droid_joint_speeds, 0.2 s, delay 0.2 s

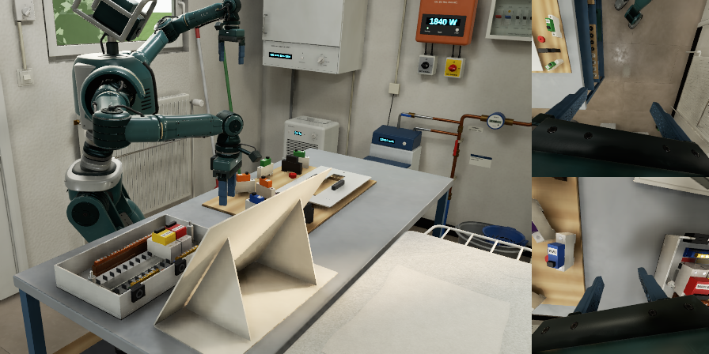R joints 61 87 -64 112 -92 88 48, 365 -429 108, -1 0 -100, -40 -92 0, 61. L joints 139 52 -114 82 -63 109 -117, 447 343 392, 0 0 -100, -57 82 0, 110. Torso joints 425. Base. Camera 249 -1694 624, 16 93 -34, 99 -16 4

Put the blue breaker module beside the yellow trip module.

[0.07, -0.31, 0.04, -0.15, -0.07, 0.17, -0.59, 0.44, 0.00, 0.00, 0.00, -0.01, 0.00, 0.00, 0.00, 0.00, 0.000, 0.000, 0.000, 0.00]
